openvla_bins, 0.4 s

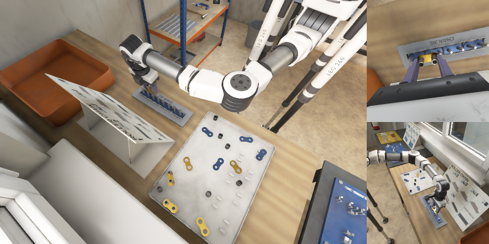R -146 -152 765, 9 40 91, 83 48 -29, 45. Base. Camera 1473, 0 -51 -86

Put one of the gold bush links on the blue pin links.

122 128 138 129 131 131 81 128 128 128
